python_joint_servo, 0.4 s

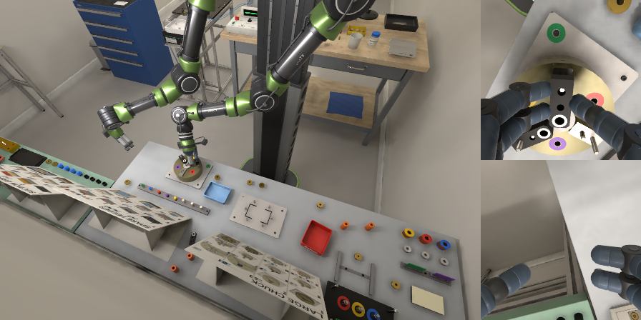R joints 32 17 69 -37 -70 -109, 486 -554 951, 0 0 -100, 9 100 0, 50, tips 0 -34 131, 12 33 132, -12 33 132. L joints -62 25 55 -40 -87 -78, 389 -200 939, 0 0 -100, 81 59 0, 15, tips 0 16 144, 12 -16 146, -12 -15 145. Torso joints 841. Base. Camera 798 337 1808, -48 -32 -81, -50 86 -4
right.servo_j([0.567, 0.298, 1.208, -0.651, -1.215, -1.909])
right.gripper.move(0.050)
right.move_thumb(0.000, -0.034, 0.131)
right.move_index(0.012, 0.033, 0.132)
right.move_middle(-0.012, 0.033, 0.132)
left.servo_j([-1.075, 0.437, 0.958, -0.696, -1.520, -1.354])
left.gripper.move(0.015)
left.move_thumb(0.000, 0.016, 0.144)
left.move_index(0.012, -0.016, 0.146)
left.move_middle(-0.012, -0.015, 0.145)
torso.move(0.841)
base.move(0.000, 0.000, 0.000)

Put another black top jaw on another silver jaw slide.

right.move_thumb(0.000, -0.035, 0.131)
left.servo_j([-1.076, 0.439, 0.940, -0.696, -1.508, -1.343])
left.gripper.move(0.001)
left.move_thumb(0.000, 0.008, 0.142)
left.move_index(0.012, -0.009, 0.143)
left.move_middle(-0.012, -0.007, 0.142)
